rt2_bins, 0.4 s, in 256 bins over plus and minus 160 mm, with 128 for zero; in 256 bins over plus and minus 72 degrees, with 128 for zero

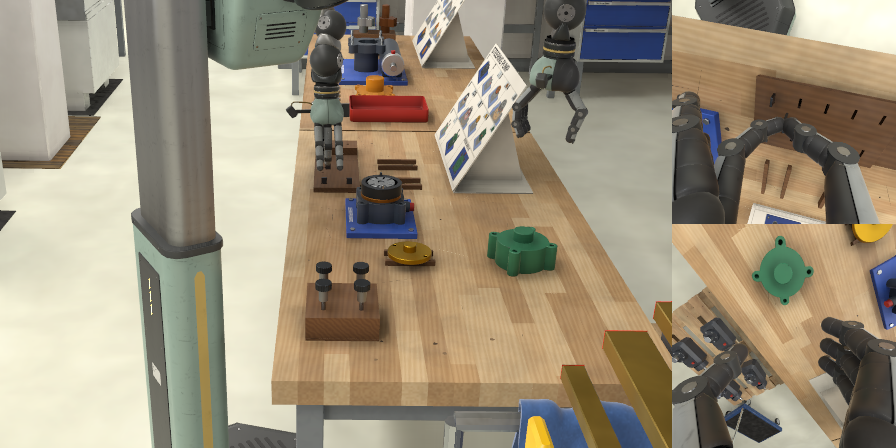R 550 -291 258, -4 0 -100, -56 83 3, 75, tips 0 -47 145, 23 45 146, 0 45 147, -23 45 147. L 355 227 68, -6 -14 -99, 43 89 -15, 0, tips 0 7 143, 23 -87 141, 0 -6 146, -23 -87 141. Base. Camera -657 -1524 806, 47 78 -41, 86 -51 1

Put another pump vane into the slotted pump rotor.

0 128 128 128 128 128 128 105 128 128 128 128 128 128 128 128 128 128 128 128 131 77 150 128 129 163 255 128 128 128 128 128 128 128 128 128 128 128 128 128 128 128
